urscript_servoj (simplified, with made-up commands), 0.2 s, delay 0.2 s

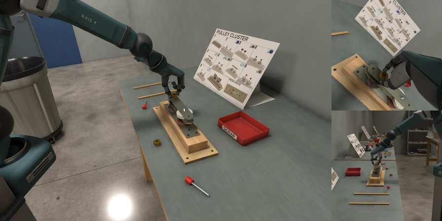R joints 54 20 105 18 0, 411 -457 132, 0 0 -100, 59 -81 1, 9, tips 11 30 124, 20 64 125, 6 44 70. Torso joints 580. Base. Camera -323 -593 505, 84 20 -51, 19 -98 -7
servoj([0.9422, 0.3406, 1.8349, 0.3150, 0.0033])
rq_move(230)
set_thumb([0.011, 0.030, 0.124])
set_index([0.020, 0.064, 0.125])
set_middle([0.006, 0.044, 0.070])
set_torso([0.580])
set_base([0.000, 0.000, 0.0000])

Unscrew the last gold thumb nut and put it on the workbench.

servoj([0.9417, 0.3417, 1.8335, 0.3158, 0.0030])
rq_move(255)
set_thumb([0.007, 0.045, 0.123])
set_index([0.024, 0.049, 0.122])
set_base([0.000, 0.000, 0.0002])
